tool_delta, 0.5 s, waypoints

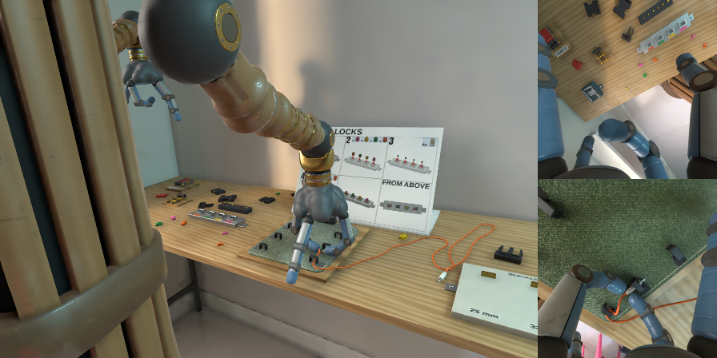R 100 403 739, 3 100 4, 82 0 -58, 14, tips 0 -17 162, 144 0 159, 0 17 163, -144 0 159. L -400 75 1119, 0 100 0, 93 0 -36, 195, tips 0 110 179, 144 0 159, 0 -110 179, 26 0 114. Base. Camera 419, -2 27 96, 100 8 0

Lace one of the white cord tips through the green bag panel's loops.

R496500500500500500501t500500500i502500498m500500500r498500498 L500500500500500500500t500500500i502500499r500500500 B500500500
